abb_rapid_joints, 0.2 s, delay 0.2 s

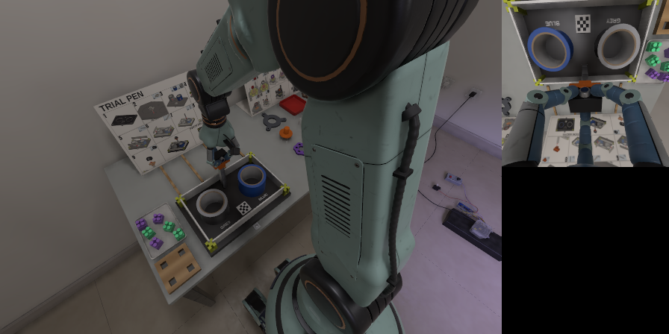R joints 3 9 115 2 46 -62, 411 -22 211, 4 1 -100, 53 85 3, 29, tips 0 -20 145, 18 7 144, -24 14 147. Torso joints 270. Base. Camera 30 163 710, 46 -38 -80, -63 -78 0
MoveAbsJ [3.5,8.6,114.7,1.6,46.3,-62.4], vmax, fine, tool0;
g_MoveTo 29.3;
Set_thumb [0.0,-20.4,144.8];
Set_index [18.1,7.3,144.2];
Set_middle [-24.3,13.9,146.9];
Set_torso [269.7];
Set_base [0.0,0.0,0.0];

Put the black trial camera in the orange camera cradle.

MoveAbsJ [3.5,8.7,114.8,1.6,46.0,-62.4], vmax, fine, tool0;
g_MoveTo 14.4;
Set_thumb [0.0,-15.4,142.8];
Set_index [9.8,9.4,141.9];
Set_middle [-10.5,4.6,140.9];
Set_base [-0.1,0.1,0.0];
